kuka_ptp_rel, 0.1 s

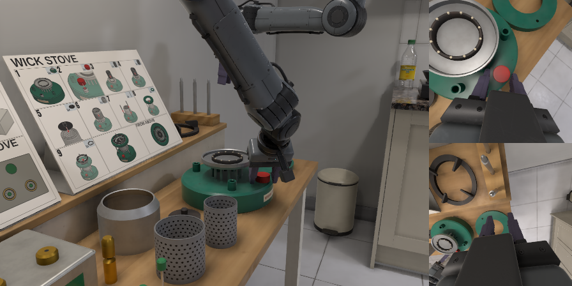R joints 2 -2 9 96 -2 -90 -10, 469 -291 259, 14 1 -99, 7 -100 0, 32. L joints 30 25 -128 82 27 -30 53, 185 33 70, 33 -47 -82, -82 -57 0, 45. Torso joints 745. Base. Camera -135 834 400, 48 -83 -27, -87 -50 0

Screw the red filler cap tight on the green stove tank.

R: PTP_REL {A1 0.02, A2 0.01, A3 0.00, A4 -0.11, A5 0.00, A6 0.09, A7 0.00}
L: PTP_REL {A1 1.40, A2 -1.14, A3 -2.57, A4 -0.25, A5 0.65, A6 -0.70, A7 2.19}
